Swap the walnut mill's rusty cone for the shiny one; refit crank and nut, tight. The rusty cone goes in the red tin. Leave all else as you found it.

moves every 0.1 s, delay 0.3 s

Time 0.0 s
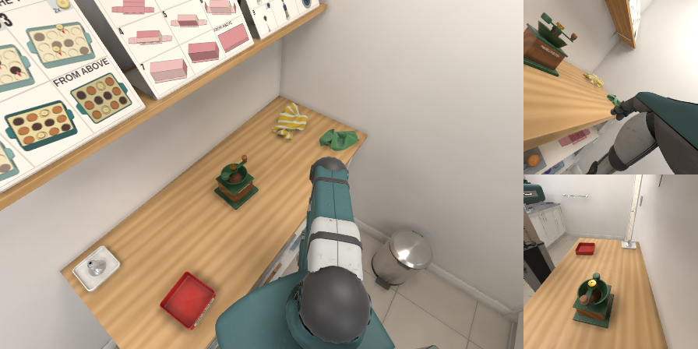C552 R537732345506588547521453586096t515488623i521606624m504606625e544636356

hold
R496497504500498500500
R491492510500495500500
R483485520499492500500
R476478528499489499500
R471473534499488499500
R469472536499488499500
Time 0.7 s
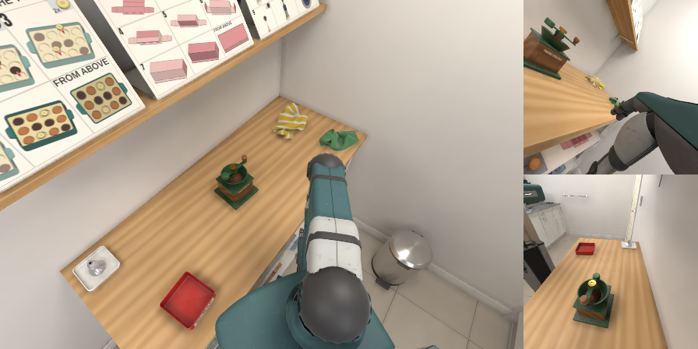C552 R535730347504588547517453587096t515488623i521606624m504606625e542634357

R468471537499489499500
R467471537499489499500
R467471536499490499500
R467472536499491499500
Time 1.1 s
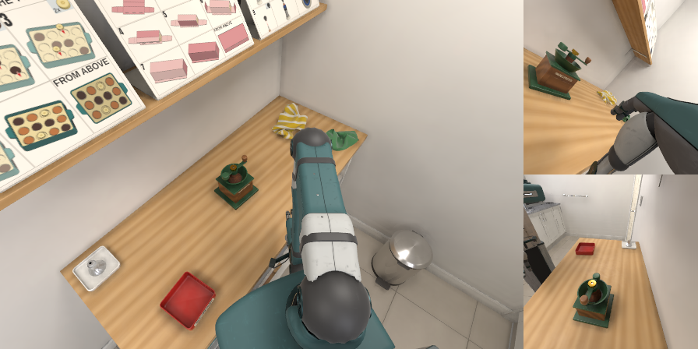C552 R523720361498589545502455589096t515488623i521606624m504606625e529614359

R467472537499492500500
R466472538498492500500
R466473538497493499500
R466476538495493498500
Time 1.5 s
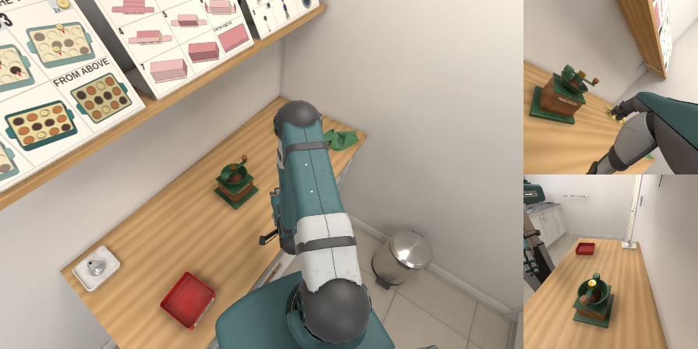C552 R510708376493590543489456589096t515488623i521606624m504606625e518591355

R465479540493493498500
R463482542491494497500
R462486543488494497500
R462490543486495496500
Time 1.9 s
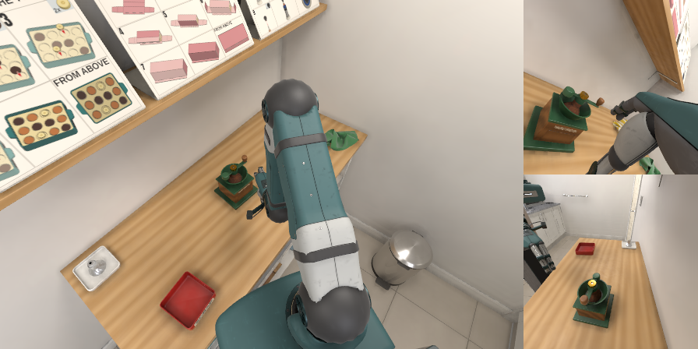C552 R496698392491592538479461590096t515488623i521606624m504606625e512574346

R462493543485495495500
R464496542484496494500
R469498536485497495500
R476498527488498496500
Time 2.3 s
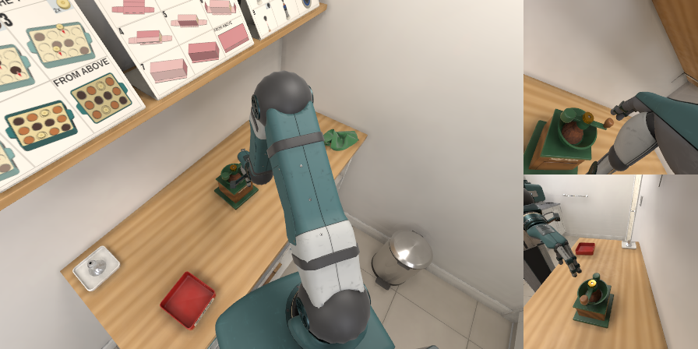C552 R481693409493598521470478593096t515488623i521606624m504606625e508567340

R485499515493498497500
R494500506497499499500
R499500501
hold
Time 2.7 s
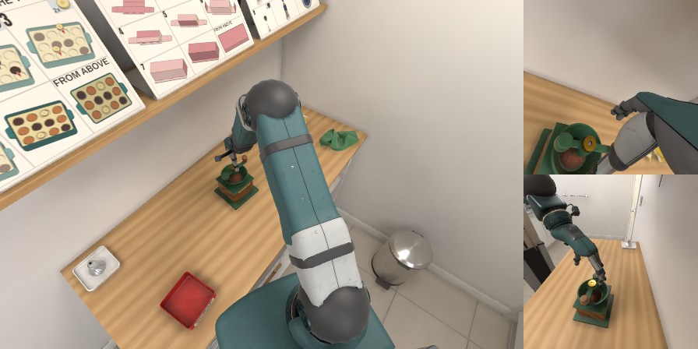C552 R470693422500600501465499594096t515488623i521606624m504606625e504572342

hold
R500500500
hold
hold
Re501502497
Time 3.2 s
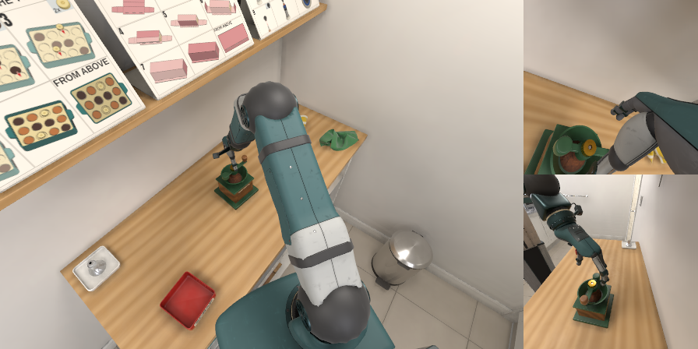C552 R469693423500600500465500594096t515488623i521606624m504606625e503573343

R500499500e501503496
Re503506493
Re503505494
Re503507492
Re503506495
Re503508491
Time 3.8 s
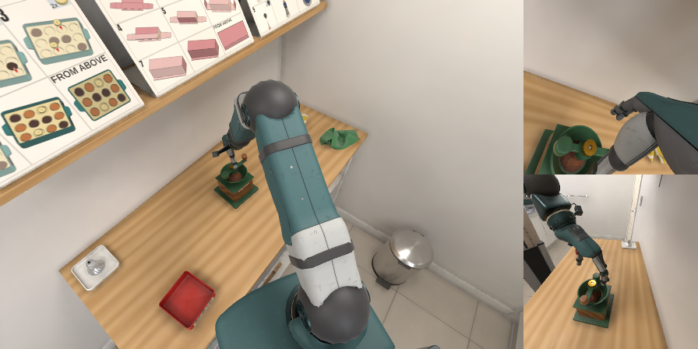C552 R469690423500600500465500594096t515488623i521606624m504606625e503572342

Re503506495
Re504509491
Re503506495
Re504509490
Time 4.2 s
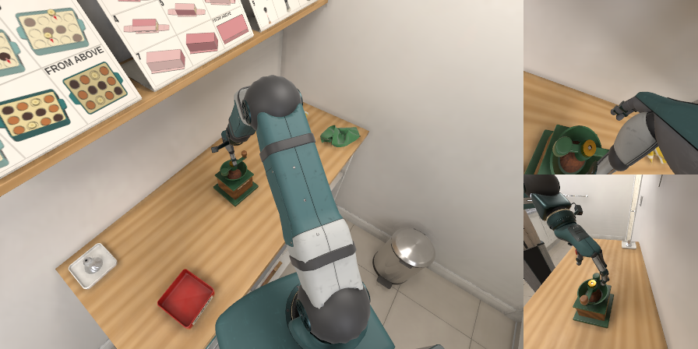C552 R469685423500600500465500594096t515488623i521606624m504606625e504569340

Re503509492
Re502503497
Re504511491
Re503506495
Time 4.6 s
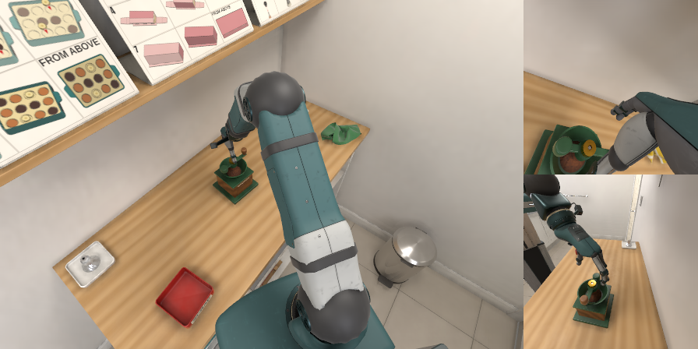C552 R469681423500600500465500594096t515488623i521606624m504606625e504566338

Re504510490
Re503507495
Re504511489
Re503507495
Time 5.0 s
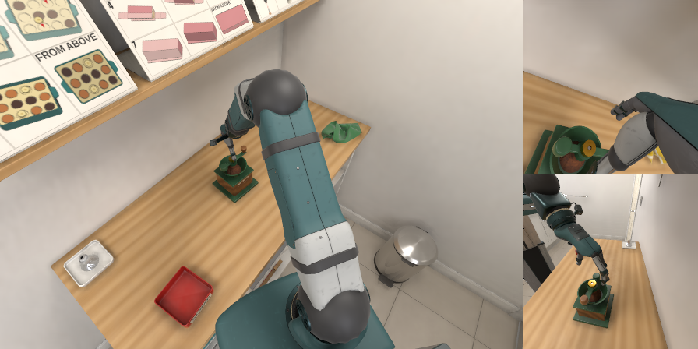C552 R469677423500600500465500594096t515488623i521606624m504606625e505564337

Re504511490
Re503507495
Re504511490
Re503508495
